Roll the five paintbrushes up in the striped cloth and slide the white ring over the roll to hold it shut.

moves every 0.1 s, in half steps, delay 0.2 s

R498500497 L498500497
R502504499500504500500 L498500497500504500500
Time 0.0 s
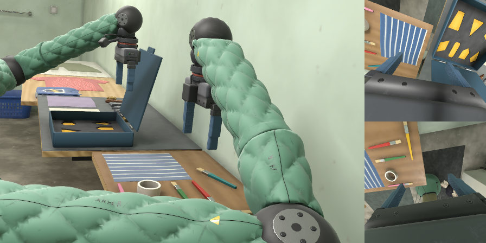C514 R514563468501600500541499409110e536564351 L457560591500600501459499591110e350559618

R504508503500508500493e505480541 L497500499500508500500
R506514510500516500500e503464537 L497498502499516498500
R507518517502524499489e501454538 L493498504498524497500
R508524523502530499500e501452543 L490498506500530496500
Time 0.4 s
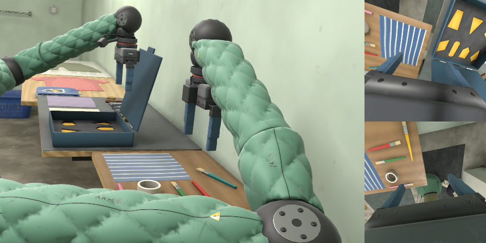C514 R514564469501600500539499408109e536563351 L456560591500600501462499593110e349559618

R509526529500534500494e501448547 L490496506499534494500
R510530531501536502500e500448553 L491498505497536495500
R512530530503536501495e500450553 L492500507498536497500
R514526529502534499500e501462559 L492498507498536497500
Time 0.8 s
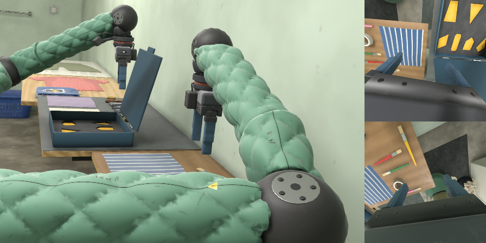C514 R516569475502600499515499401092e535554351 L454559593504600499486501599110e346560618

R513526527502534499494e505480566 L490496506497536495500
R511530528500534500500 L490498506497536495500
R512528530500534500494 L491496505500534496500
R509532529502534499500 L491498505500534496500
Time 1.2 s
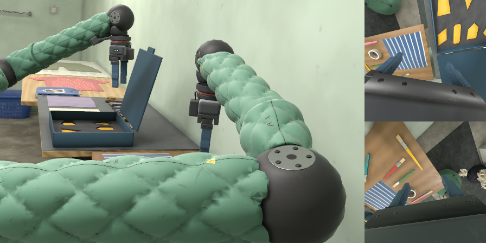C514 R520575482501600499489499401081e534547353 L452559595506600496513503599110e342561618

R511530528502534499495 L490496506498536497500
R508528527502534499500 L490496506497536495500
R509528529502536499494 L488498507497536495500
R513528527500534500500 L488498507498534497500
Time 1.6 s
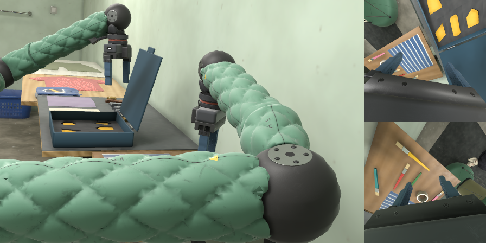C514 R522581488501600499467499406070e535549359 L450559597508599494535503593110e339562618

R513530527500534500495 L490498506498534497500
R511530528502534499500 L491498505498534497500
R509528529502534499494e502500572 L490498503499534494500
R510528531500534500500e500498573 L489498504499536494500
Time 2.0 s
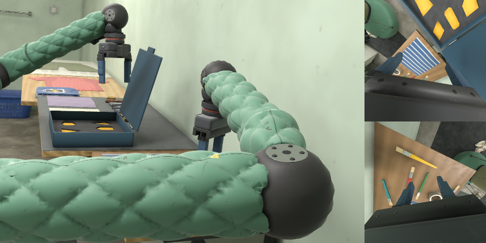C514 R525587495501600498444499417059e536550365 L448558599509599489559503581110e336563617

R511526528500534500494 L488498507498536497500
R513528527502536499500 L488498507498536497500
R513528527502534499495 L489496504498534497500
R510530526500534500500 L488498502498534497500e468504495
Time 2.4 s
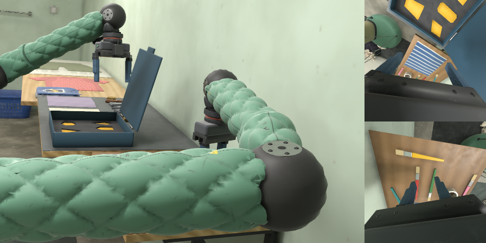C514 R528593502501600498422499437047e536551371 L445558602509598485580502560110e334564617

R509526525500532500500 L490498503498532497500
R509520520502526499500 L492498502498526497500
R507514512502518499500 L496500500498518497500
R504508507502510499500 L497498499499510498500
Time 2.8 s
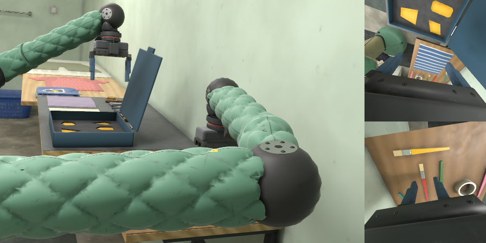C514 R530599509500600498409499458042e537552377 L442558604508598481592500538110e331563617

R501504502500504500503
hold
R498500497500500500495
hold
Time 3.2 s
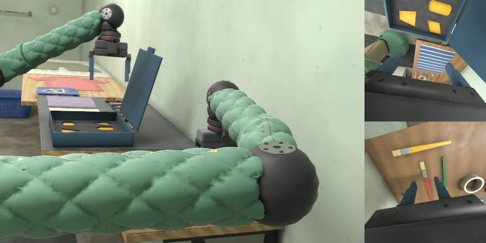C514 R531600510501600498407500465045e537553379 L442558604508598480595499532110e331564617

hold
R501502497
hold
L502498495
R500502496 L501498490
hold
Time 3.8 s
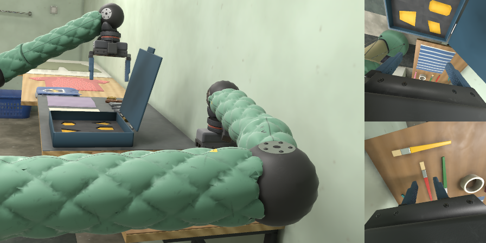C514 R531601510501600498407500465040e537553379 L442558604508598480595499532110e331564617

R500502496
hold
hold
R500510496
R501520497502500499497
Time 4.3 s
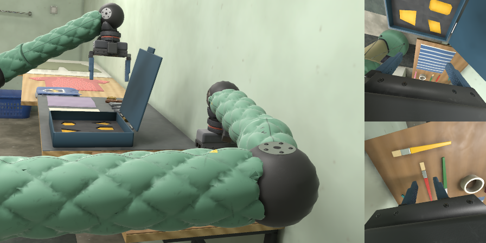C514 R531601510501600498407500464040e537553379 L442557603508598480595499532110e331564617

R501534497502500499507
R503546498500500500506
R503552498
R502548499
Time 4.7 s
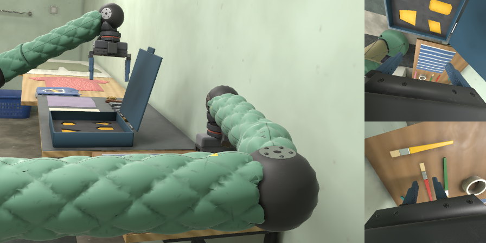C514 R531605510501600499407500464037e537555378 L442557603508598480595499532110e331564617

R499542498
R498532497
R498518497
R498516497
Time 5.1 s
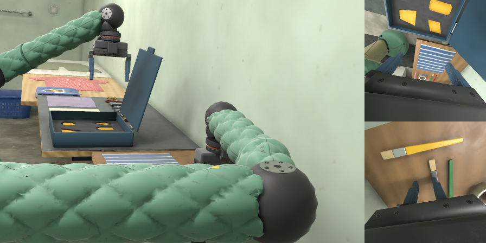C514 R532615510501600498407500464034e537561379 L442558604508598480595499532110e331564617

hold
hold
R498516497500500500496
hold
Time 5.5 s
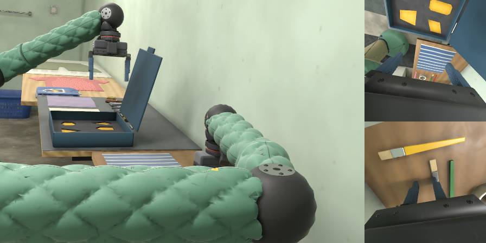C514 R532616510501600499407500464034e537561379 L442557603508598480595499532110e331564617

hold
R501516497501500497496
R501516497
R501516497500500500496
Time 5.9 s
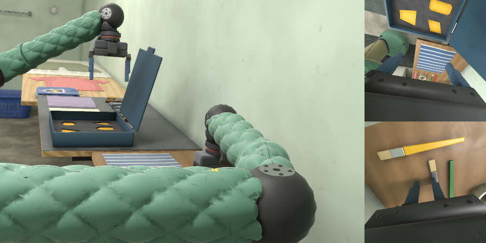C514 R531616510500600499407499464030e537562379 L442557603508598480595499532110e331564617

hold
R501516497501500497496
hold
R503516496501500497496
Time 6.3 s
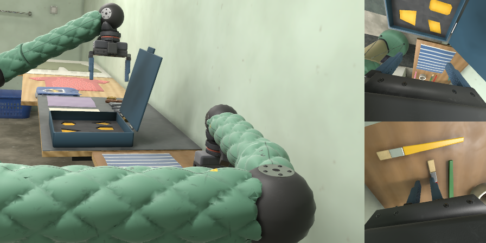C514 R531616510499600498407498464024e537562379 L442558603508598480595499532110e331564617

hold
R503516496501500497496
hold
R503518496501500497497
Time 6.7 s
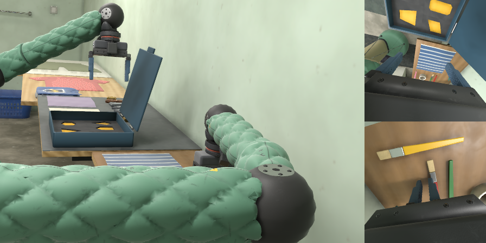C514 R531616510500600499407499464017e537562379 L442557603508598480595499532110e331564617

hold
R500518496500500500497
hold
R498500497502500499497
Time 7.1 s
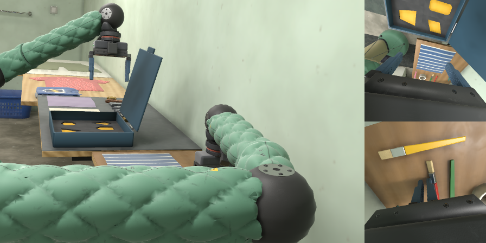C514 R532616510500600499407500464009e537562379 L442558604508598480595499532110e331564617

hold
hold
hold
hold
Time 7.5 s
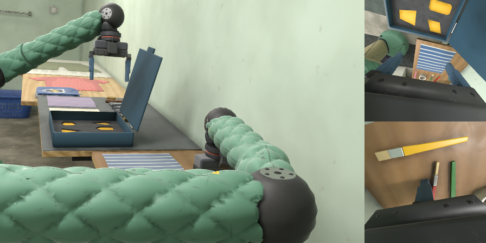C514 R532618510500600499407500464000e538563378 L442557603508598480595499532110e331564617

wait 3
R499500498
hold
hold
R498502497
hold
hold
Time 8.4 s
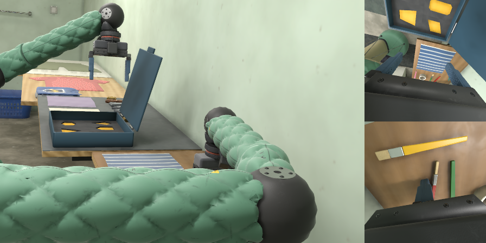C514 R532618510501600499407500464000e538562379 L442557603508598480595499532110e331564617

R496500497
R492498498
R487496498
R487496498
R489496497
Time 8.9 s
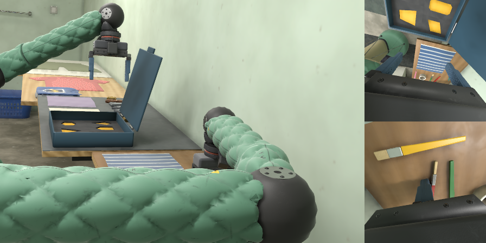C514 R531617510501600499407500464000e538562379 L442557603508598480595499532110e331564617

R489496497
R489496497
R488498495
R490496494
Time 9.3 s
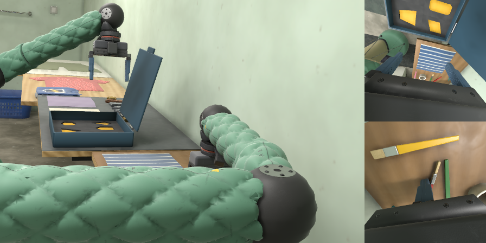C514 R528616510501600499407500464000e537562379 L442557603508598480595499532110e331564617

R487492498
R483484503
R482480505
R487480505
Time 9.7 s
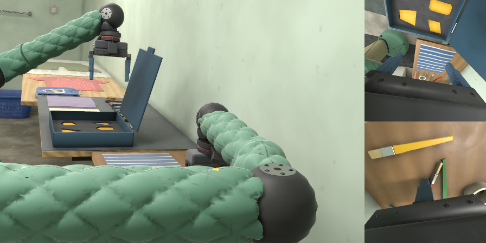C514 R526615510501600499407500464000e537561379 L442557603508598480595499532110e331564617

R492486502
R497492499
hold
hold
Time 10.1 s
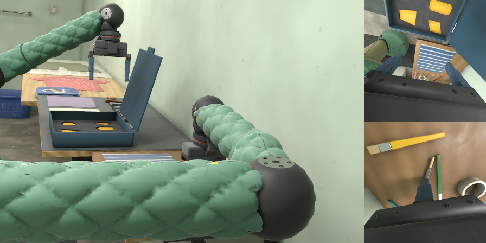C514 R523611511501600499407500464000e537559380 L442558604508598480595499532110e331564617

R499502498
hold
R499502498500500500514
R494500501500500500507
R488500507500500500512
R479502516e492492568
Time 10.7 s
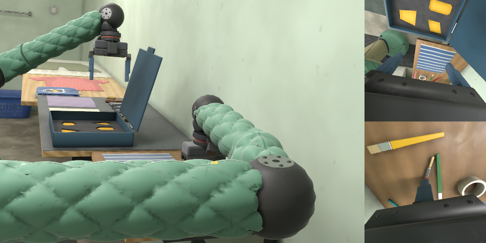C514 R523611512500600499407500464000e537559381 L442557604508598480595499532110e331564617

R472502525500500500511
R465500528
R461502529500500500509
R463500528
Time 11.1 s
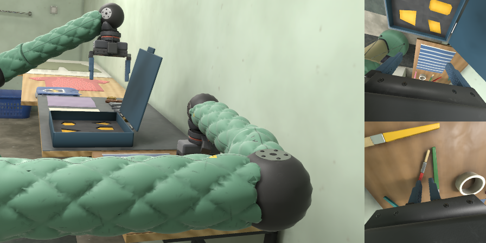C514 R519611515501600499407500464021e537557385 L442557604508598480595499532110e331564617

R466500526500502500505
R473504522
R478508517
R487514510
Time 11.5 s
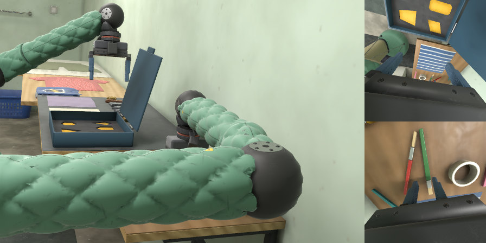C514 R511611522501600498406500465035e536557393 L442558604508598480595499532110e331564617

R494516501
R499514498
R501508497
R499504498
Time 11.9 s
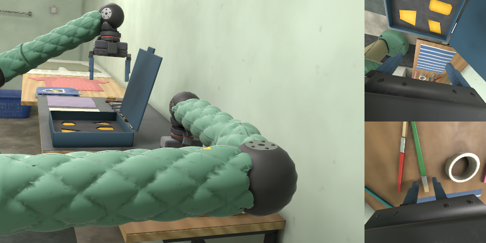C514 R508613525501600498406500465035e535558396 L442558604508598480595499532110e331564617

R499502498
hold
hold
R501504497
R502508499500502500496
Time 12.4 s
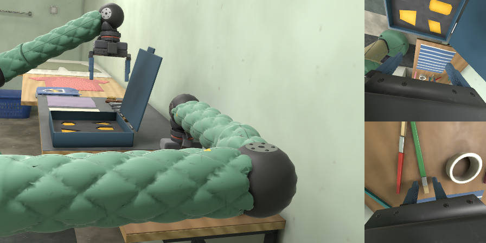C514 R508614525501600498406500465035e535559397 L442557604508598480595499532110e331564617

R502512499501506502500
R503514498503508501496
R503512498
R501512497500504500500
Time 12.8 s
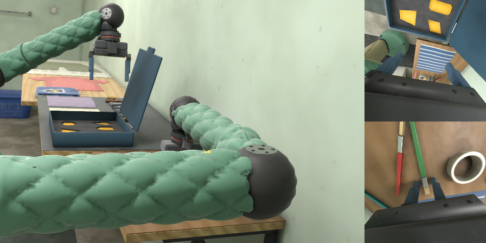C514 R508616525500600499406500467031e535560397 L442557604508598480595499532110e331564617

R501510497
R501510497
hold
hold
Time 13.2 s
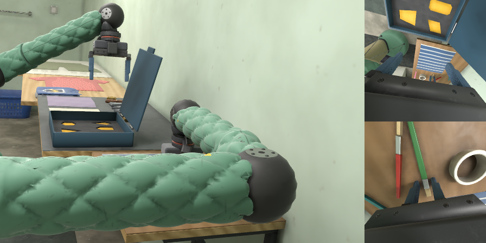C514 R509618525500600499405500470030e535561397 L442557603508598480595499532110e331564617

R501508497
hold
hold
R499504498
R499502498
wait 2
R499502498502500499497
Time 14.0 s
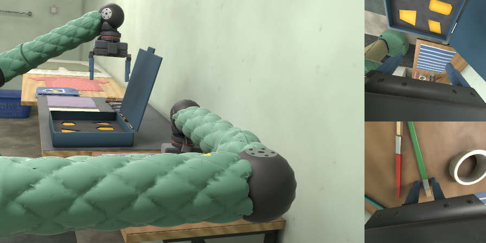C514 R509618525500600499404500470030e535561397 L442558603508598480595499532110e331564617

hold
R501502497500500500497
hold
R500502496501500502497
hold
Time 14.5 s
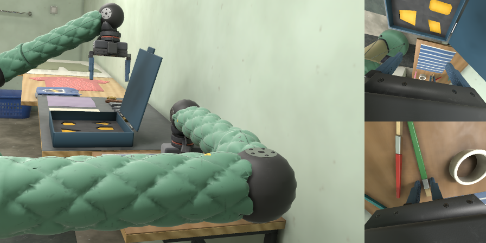C514 R509618525501600499404500470024e535561397 L442557603508598480595499532110e331564617

R499502498500500500497
hold
R499502498500500500497
hold
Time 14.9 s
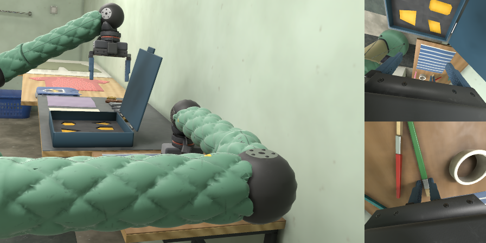C514 R509618525500600499405500470018e535561397 L442558604508598480595499532110e331564617

R500502496500500500497
hold
hold
hold
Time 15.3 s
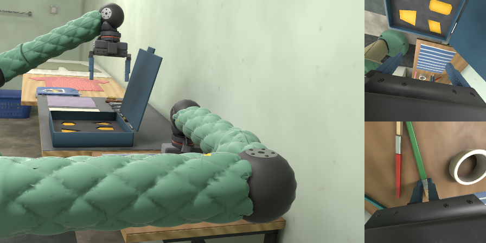C514 R509618525500600499404500470014e535561397 L442558603508598480595499532110e331564617

R499494498
R499486498
R497476504
R494470510
R486472524
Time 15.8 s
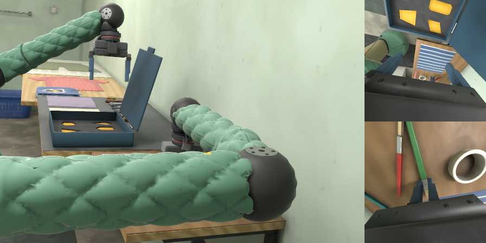C514 R509616526500600499404500470014e535560397 L442558603508598480595499532110e331564617

R478482538502498499500
R468490557
R461494570500498500500
R458498572
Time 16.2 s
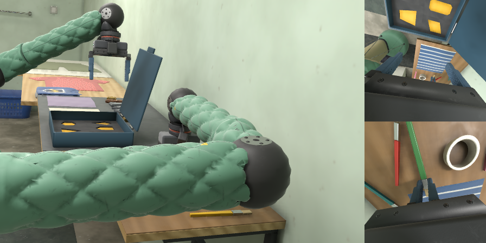C514 R505611533500600499405500470014e534558402 L442557603508598480595499532110e331564617

R457498575
R457500575502498499500
R459502574
R457504575
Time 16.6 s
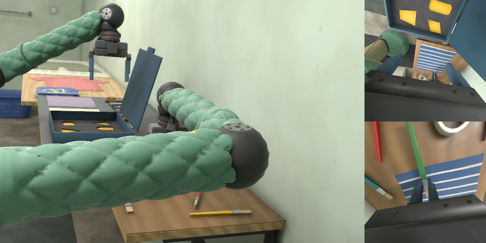C514 R497610549500600499405500469014e529557419 L442558604508598480595499532110e331564617

R457502575500498500500
R458502569
R464506559
R472512543
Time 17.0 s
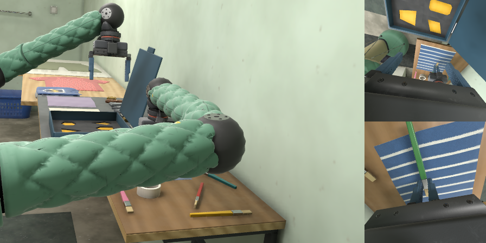C514 R488611566500600498405500467014e521557437 L442558604508598480595499532110e331563617

R483518528
R494520515
R499520507
R501516502
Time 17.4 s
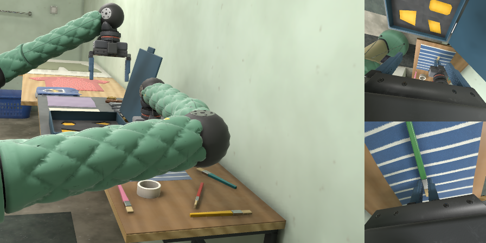C514 R483614575500600498405500468014e515558447 L442557604508598480595499532110e332563617

R500514500502498499500
R499510498
R500506496
hold
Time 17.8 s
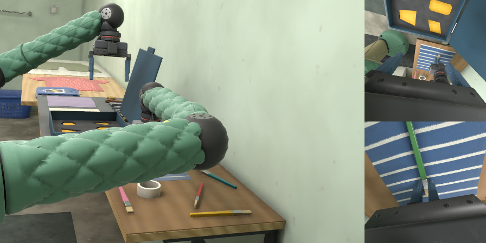C514 R483617576500600499406500467014e515560448 L442557603508598480595499532110e331563617

hold
hold
R499500498500500500514
hold
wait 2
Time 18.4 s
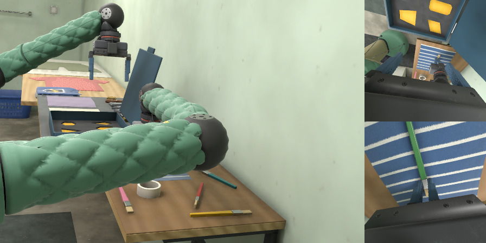C514 R483617576501600499406500467014e515560448 L442558604508598480595499532110e331563617

hold
R501502497
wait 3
R498494497
R500486496
R502476495
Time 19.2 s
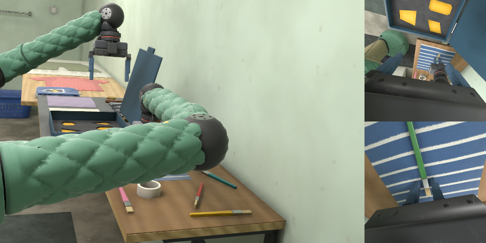C514 R483617576501600499406500467028e515560448 L442558604508598480595499532110e332563617

R503468489500502500500
R512470477500506500500
R523476460500508500500
R535486439501512502500
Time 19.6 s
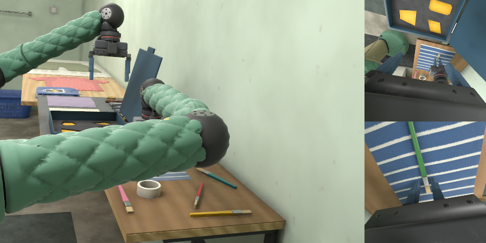C514 R483613575501600499406500467028e515558447 L442558604508598480595499532110e332563617

R542494424501516502504
R548498414500520500500
R550500413498520501500
R548500414498520501500e516500463
